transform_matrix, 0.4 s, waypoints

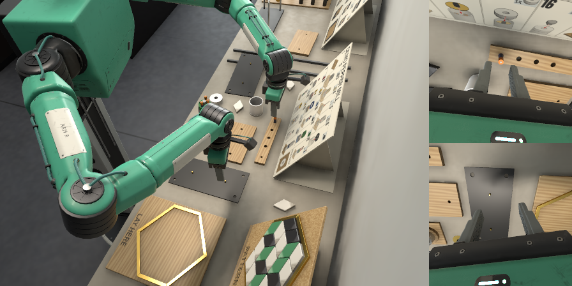R 498 -255 130, 0 0 -100, 0 -100 0, 60. L 636 54 77, 0 0 -100, -20 -98 0, 30. Base. Camera 661 -842 975, -18 62 -77, 98 17 -10
right matrix: 1.000 0.003 -0.002 0.498 0.003 -1.000 0.002 -0.255 -0.002 -0.002 -1.000 0.130; gripper: 0.060
left matrix: 0.980 -0.200 0.000 0.636 -0.200 -0.980 0.000 0.054 0.000 0.000 -1.000 0.077; gripper: 0.030
base: 0.000 0.000 0.000

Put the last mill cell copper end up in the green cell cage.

right matrix: 1.000 -0.005 0.003 0.499 -0.005 -1.000 0.000 -0.254 0.003 0.000 -1.000 0.130
left matrix: 0.978 -0.208 0.006 0.632 -0.208 -0.978 0.001 0.055 0.006 -0.003 -1.000 0.049
base: 0.000 0.000 0.001
